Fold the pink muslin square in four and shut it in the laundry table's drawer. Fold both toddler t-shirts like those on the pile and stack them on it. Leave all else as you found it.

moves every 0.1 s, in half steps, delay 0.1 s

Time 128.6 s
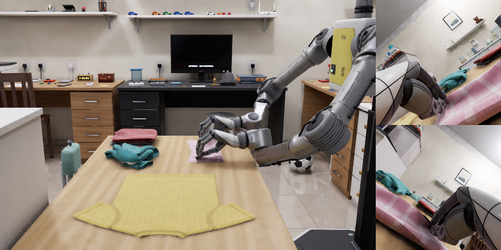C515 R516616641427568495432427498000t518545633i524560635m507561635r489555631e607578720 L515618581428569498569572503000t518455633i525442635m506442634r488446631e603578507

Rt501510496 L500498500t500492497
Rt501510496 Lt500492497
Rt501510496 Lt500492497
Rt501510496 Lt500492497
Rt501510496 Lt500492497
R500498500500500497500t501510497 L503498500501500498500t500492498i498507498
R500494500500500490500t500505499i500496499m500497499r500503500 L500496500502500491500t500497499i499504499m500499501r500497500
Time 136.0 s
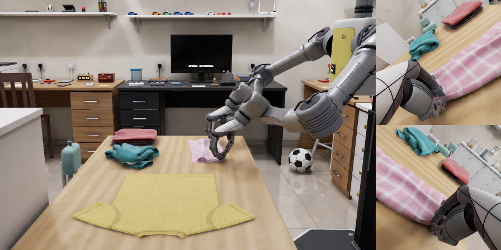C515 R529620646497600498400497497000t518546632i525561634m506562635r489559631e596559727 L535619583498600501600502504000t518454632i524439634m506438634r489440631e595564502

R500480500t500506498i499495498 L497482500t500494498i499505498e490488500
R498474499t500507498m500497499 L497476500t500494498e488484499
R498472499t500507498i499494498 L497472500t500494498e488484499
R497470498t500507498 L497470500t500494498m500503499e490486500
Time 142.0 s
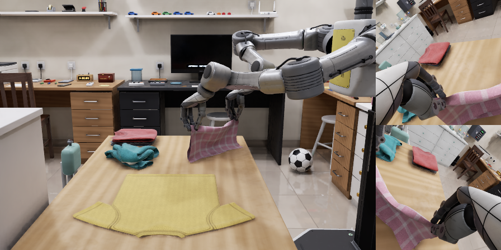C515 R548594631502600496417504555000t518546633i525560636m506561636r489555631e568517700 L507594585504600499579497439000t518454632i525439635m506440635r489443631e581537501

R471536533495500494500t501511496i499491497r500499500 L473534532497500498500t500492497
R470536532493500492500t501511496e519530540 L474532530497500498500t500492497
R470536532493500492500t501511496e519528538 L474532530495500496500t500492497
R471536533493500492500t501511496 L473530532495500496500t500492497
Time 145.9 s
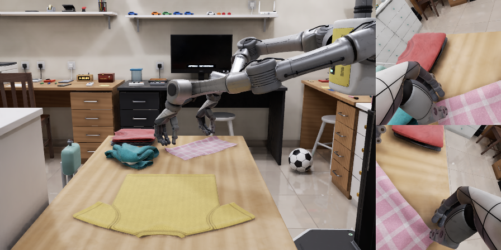C515 R524615657531592477423538551013t516536634i525565635m507565635r489566631e579525721 L483613611519597487577477440019t516467634i525432635m506432635r489432631e566541555

R499450502i500502500r500502500 L500450503e492472504
R500454503t499497500i500503500m500503500r500503500 L500452500t499504500i500496500m500496500r500496500e493472502
R500458500e497472500 L501456498e493476502
R503466502502498501500t499497500i500503500m500503500r500503500 L506462495500498500500t499503500i500497500m500496500r500496500
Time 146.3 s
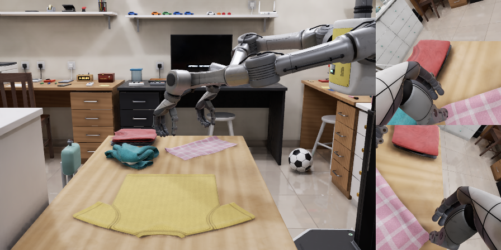C515 R523606657531592477422538550020t516533634i525569635m507569635r489569631e579519723 L482604612518597487577478440027t515471634i525428635m506428635r489427631e564535553

R506472502502496504500 L511464489500494503500r500498500
R513478500502492507500t499497500i500503500m500503500r500503500 L521466476502492504500t499504500i500497500m500497500r500496500
R517478498504488511500 L530468465504488505500t500502500r500499500
R522480497506484515500t499497500i500503500m499503500r500503500 L537468453505482506500t499504500i500496500m500497500r500497500
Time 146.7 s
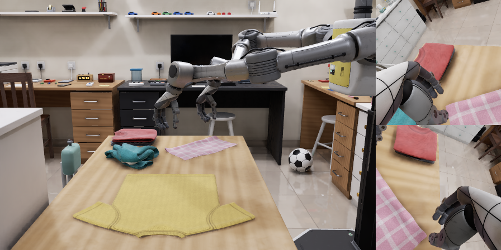C515 R524600658529594479420535548026t515530634i525572635m507572635r489573631e580515725 L484597610517598488580479443034t515474634i525425635m506424635r489424631e564532545

R527482498506480518500 L544470443505478506500t500501500i500499500m500499500r500499500
R530482501507476521500t499497500i500503500m500503500r500503500 L550472435504476508500t499504500i500496500m500496500r500496500
R530482501508474522500t500498500i500502500 L554472433504476508500t500501500i500499500m500499500r500499500
R530486501508476522500t499497500i500502500m500503500r500503500 L553474435505476509500t499504500i500496500m500496500r500496500
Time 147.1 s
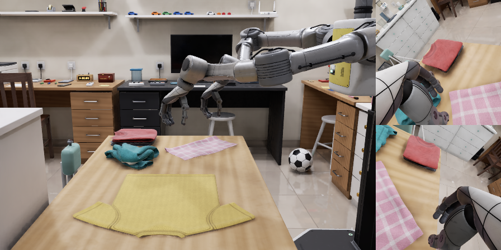C515 R528596658518597487410522537032t515527634i525575635m506575635r489576631e583513729 L493590599512599493588486455039t514477634i525421635m506421635r489421631e568532525

R531488499507476521500t500498500r500501500 L552478437507476508500t500501500i500500501m500499500r500499500
R528488499507476521500t499497500i500503500m500503500r500503500e515502517 L548482441505476506500t499503500i500497500m500497500r500497500e535502436
R527490501506478518500t500499500i500502500r500501500 L543482445504478505500t500501500i500500501m501500500r500499500e533498445
R523492500505484514500t500497500i500503500m500503500r500503500 L536484454502482504500t500502500i500498500m500498500r500498500e527496455
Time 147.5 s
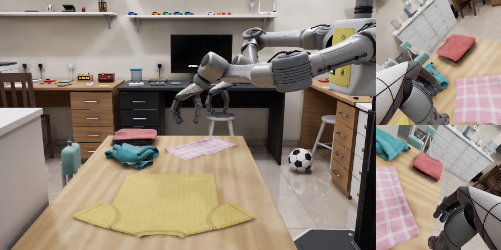C515 R533592658504600495402505521038t514524634i525578635m506578635r489579631e587514734 L503585586505600499596495471045t514480634i525419636m506418635r489418631e577533507

R517494501504488511500t499495500i500505500m500504500r500505500 L528488464502486504500
R510496500502492507500i500504500 L518494476500492503500
R506498499500496503500 L509496489t500501500
hold
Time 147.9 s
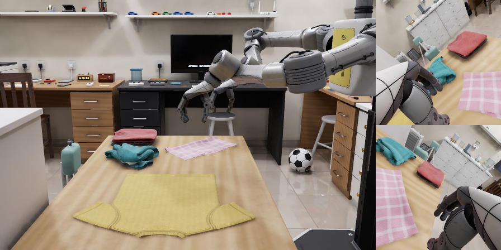C515 R536591658496600498401496511047t513519634i525583635m506583635r489584631e589514736 L509583579501600501598499481049t513481634i525417636m506416635r489416631e582533499

hold
R502498501
hold
hold
R502498501
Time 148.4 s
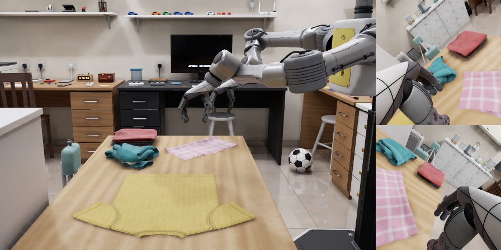C515 R536591658495600498401496511049t513518634i525583635m507583635r489584631e589514737 L509583578502600501598499481049t513482634i525417636m506416635r489416631e582533498

hold
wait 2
B495500500
B482500501
B467499503
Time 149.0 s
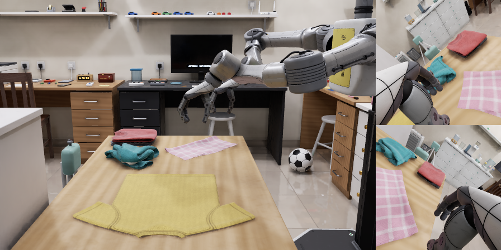C515 R537591658496600498401496511049t513518634i525583635m507583635r489584631e590514737 L510583578502600501598498481049t513482634i525417636m506416635r489416631e583533498

B459499504
B461500504
B472500502
hold
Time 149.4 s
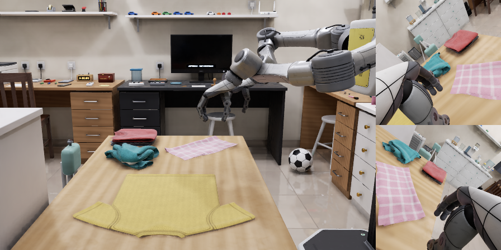C515 R555589656495600498401495510049t513518634i525583635m507583635r489584631e604514736 L529581576501600501598500482049t513482634i525417636m506416635r489416631e599532497

hold
hold
hold
hold
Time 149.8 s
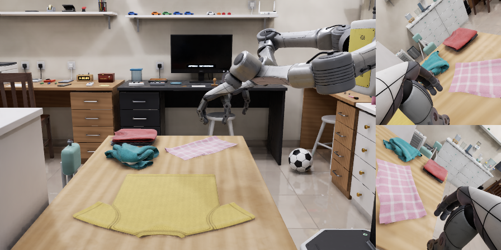C515 R553592656496600498401496510049t513518634i525583635m507583635r489584631e606515735 L527584577502600501598498483049t513482634i525417636m506416635r489416631e602533498

hold
hold
R497502500
hold
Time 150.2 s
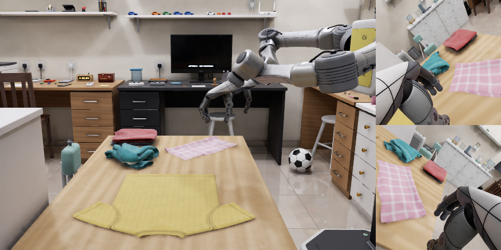C515 R554591656495600498401496510049t513518634i525583635m507583635r489584631e607514736 L529583576501600501598499482049t513482634i525417636m506416635r489416631e602533497

hold
R519498492499498507500r500499500
R534502486500496513500t500499500i500501500m500501500r500501500
R547508478502494517500
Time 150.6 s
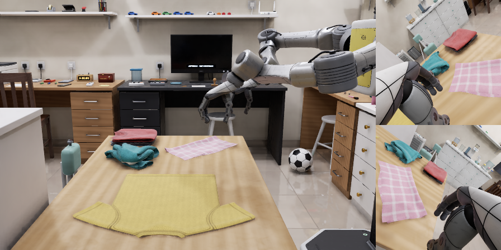C515 R556591655492600498401493509049t513518634i525583635m507583635r489584631e607515736 L528583576502600501598499482049t513482634i525417636m506416635r489416631e602533497

R554510473502492520500t500499500m500501500
R559508470500492523500t500499500i500501500m500501500r500501500e494550485
R560510468500492523500t500498500i500501500m500501500r500501500e492554481
R560512468500492523500i500501500m500501500e491560473
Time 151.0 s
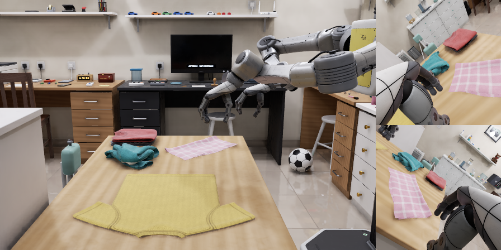C515 R567592650478597498403478504051t513517634i525585635m507585635r489585631e606524734 L528583576502600501598499482049t513482634i525417636m506416635r489416631e602533497

R557514469502492524500i500501500m500501500r500501500e491564470
R551516471502492524500i500501500m500501500e492562468
R544518473501494521500t500499500i500501500m500501500r500501500e495562468
R534522473500494520500e496556466
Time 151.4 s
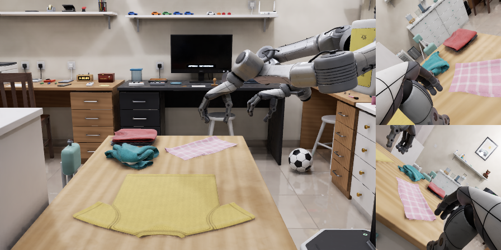C515 R577594643461592497408461498054t513516634i525586635m507586635r489586631e605537728 L528583576502600501598499482049t513482634i525417636m506416635r489416631e602533497

R528526474500494520500i500501500m500501500r500501500
R524532473500494520500e509562472
R522540472498494519500i500501500e524576478
R521546473498494519500e540584488
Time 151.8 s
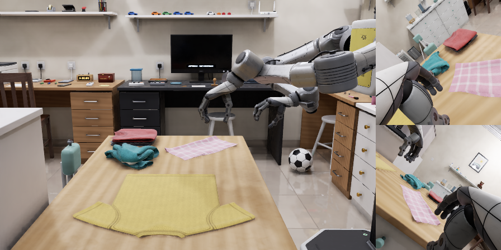C515 R582600637448586495415448495055t513515634i525587635m507587635r489587631e605550721 L528583576502600501598499482049t513482634i525417636m506416635r489416631e602533497

R518550476498494519500t500499500m500501500r500501500e551584494
R518552476498496519500e558582494
R518556474497496520500i500501500e559578490
R517558475496494518500e544560483
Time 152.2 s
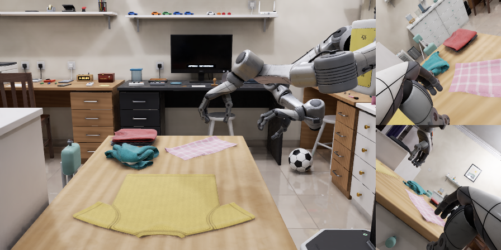C515 R585610632437578492423437493056t513514634i525587635m507588635r489588631e615568719 L528583576502600501598499482049t513482634i525417636m506416635r489416631e602533497

R514558478496494518500t500499500
R512554479498494516500e529542479
R513550480497496513500m500501500r500501500e536544483
R512546481497496513500e530536481
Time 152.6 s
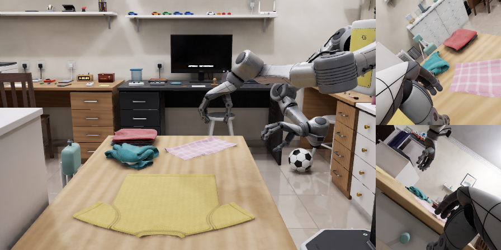C515 R588622626428569488432428491058t513514634i525588635m507588635r489588631e623580714 L528583576502600501598499482049t513482634i525417636m506416635r489416631e602533497

R509540485499496512500i500501500e517526478
R505532486498498509500e509518479
R506524489498498506500
R505512494
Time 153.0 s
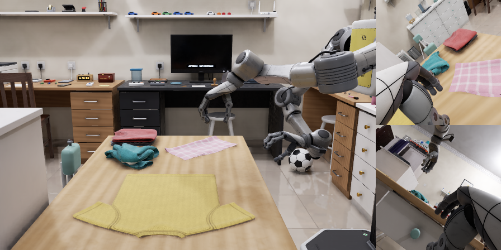C515 R589629623423563486438422491058t512514634i525589635m507589635r489589631e628587710 L528583576502600501598499482049t513482634i525417636m506416635r489416631e602533497

hold
hold
hold
R494504498499500504500
R488510496498502509500i500499500m500499500
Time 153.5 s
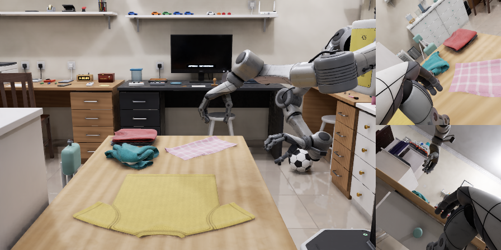C515 R590630622423562485439422491059t512514634i525589635m507589635r489589631e629588709 L528583576502600501598499482049t513482634i525417636m506416635r489416631e602533497

R482514494497502513500
R478516493498502516500t500501500r500499500
R476520492498502516500
R476520489498502516500
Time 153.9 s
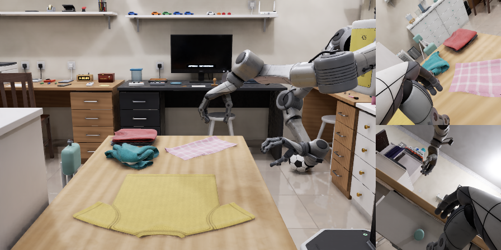C515 R585633621417553486447415493058t513514634i525588635m507588635r489589631e629590705 L528583576502600501598499482049t513482634i525417636m506416635r489416631e602533497

R475520490499502514500i500499500
R475520493499502512500m500499500r500499500
R475518493498502509500t500504499i500498500e495506471
R475514496498502506500t500501500i500499500
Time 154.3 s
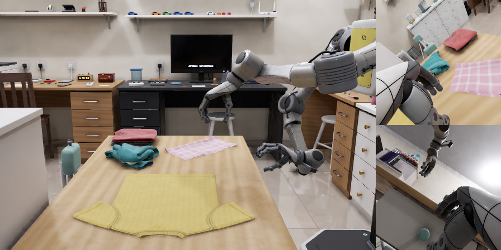C515 R579638619412545486456410495056t513514634i525587635m507587635r489588631e630593698 L528583576502600501598499482049t513482634i525417636m506416635r489416631e602533497

R475512496
R474512498
R474512495
R475512496
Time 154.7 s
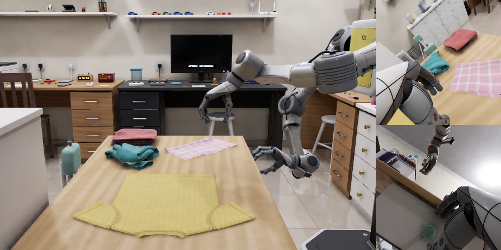C515 R573641618411543487458410496055t513515634i525586635m507587635r489587631e629594694 L528583576502600501598499482049t513482634i525417636m506416635r489416631e602533497

R477508497
R480506500
R486504499
R491502498
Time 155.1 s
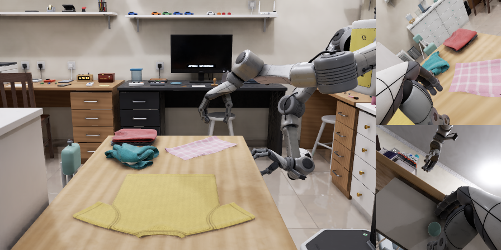C515 R569643617411543487457410496055t513515634i525586635m507587635r489587631e628594691 L528583576502600501598499482049t513482634i525417636m506416635r489416631e602533497

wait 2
Rm500502501
Rt501503500i500497500m500498501r500497500
Rt501505500i500495500m500496501r500495500
Ri500495500m500496501
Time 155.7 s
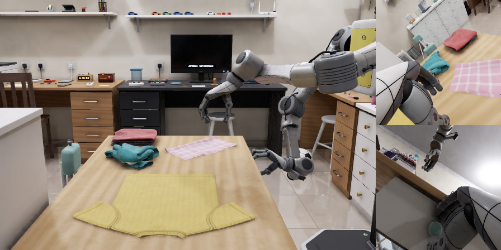C515 R568643617410542487458409496053t513516634i525586635m506585635r489586631e628594690 L528583576502600501598499482049t513482634i525417636m506416635r489416631e602533497

R499500502t500501500i500499500m500501501r500496500
Rt501509499i499495500m500498500
Rt501519496i499490498m500496499
Rt502525494i499486497m500493498
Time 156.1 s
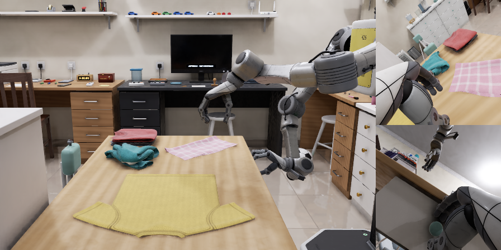C515 R568643617411543487457410496044t514521634i525581635m506581635r489580631e628594690 L528583576502600501598499482049t513482634i525417636m506416635r489416631e602533497

Rt499494501i501503501m500500501
Rt498489502i501508502m500503501
Rt499492502i501504502m500501502r500499500
Rt500499500i500495500m500495500r500496500
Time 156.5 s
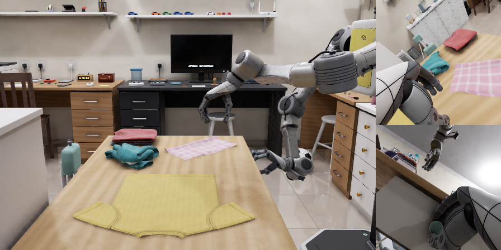C515 R568643617411543487457410496036t514525634i525577635m506578635r489580631e628594690 L528583576502600501598499482049t513482634i525417636m506416635r489416631e602533497

Rt500502500m500495500
Rt501508499m500498499r500495500
Rt502521495i499491497m500496498
Rt500502500i500500499m500499500r500499500
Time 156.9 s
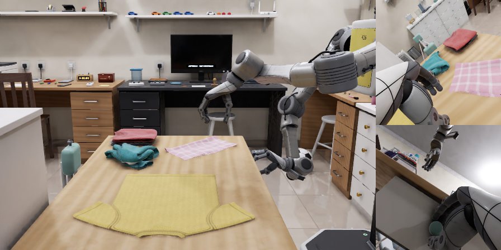C515 R568643617411543487457410496032t514525634i525573635m506574635r489576631e628594691 L528583576502600501598499482049t513482634i525417636m506416635r489416631e602533497

Rt500501500i500499500r500497500
Rt500511497i500495499m500498500r500494500
Rt502522493i499488497m500495498
Rt501517495i499492498m500497499
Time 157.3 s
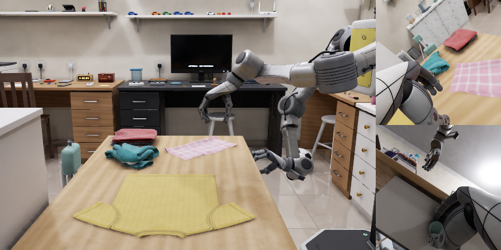C515 R568643617411543487457410496025t515529634i525569634m506572635r489572631e628594691 L528583576502600501598499482049t513482634i525417636m506416635r489416631e602533497

Rt502527491i498488496m500495498
Rt503530489i498485495
Rt503532488i498483494m500493498
Rt503532487i498482494r500497500
Rt503531488
Rt503531488
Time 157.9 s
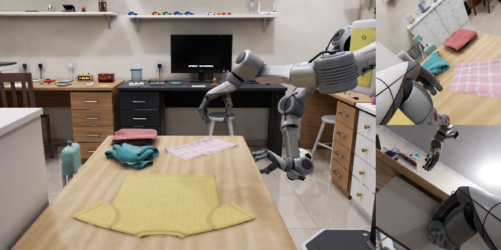C515 R568644617411543487457410496019t516532633i524567635m507568634r489567631e628594691 L528583576502600501598499482049t513482634i525417636m506416635r489416631e602533497

Rt503531487i498482493
Rt503532487
Rt503532487
Rt503531487
Rt503531487
R504496501t503531487
R509496502t503531487
R514496501t502530488m499493497
R514500501t502525490i498484494m499491497r500498500
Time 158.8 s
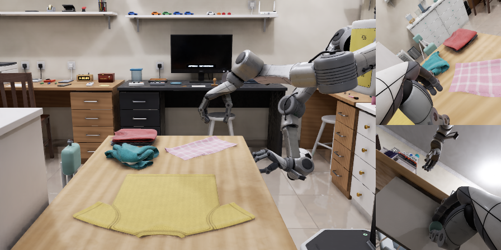C515 R569643617411543486457410496011t517540631i525565634m507569634r489565631e628594691 L528583576502600501598499482049t513482634i525417636m506416635r489416631e602533497

R522500502t502526489i498483494m500491497r500497500
R526502502t501516493e503502500
R532504502t499508497i497484495m500490497r500497500
R533504500t499508497m500489496
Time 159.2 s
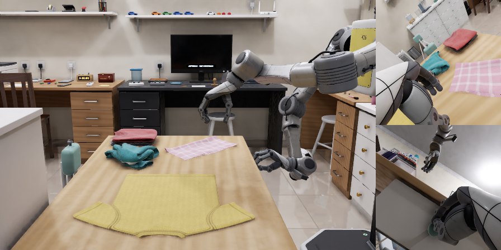C515 R572643617410543487458410496000t520556626i525562634m506568635r489563631e629594691 L528583576502600501598499482049t513482634i525417636m506416635r489416631e602533497

R536502500t499506498i498486495r500498500
R538498500t499510496i498483493m500497499r500496500 L502498501
R543498500t497484507i501501500m500505503r500500501
R547498501t497488507i500497501m500502504r500497500
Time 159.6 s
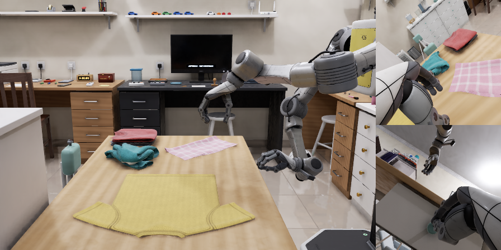C515 R579643617411543487457410496000t520555627i525561635m506558632r489560631e632596692 L528583576502600501598499482049t513482634i525417636m506416635r489416631e602533497

R551498499m500500503r500496500
R553498501t500499502i500496500m500497501r500496500e538518510
R556498500t500503501i500495500m500495500e550522514
R557498501t501509497i499494498m500497499e550520514
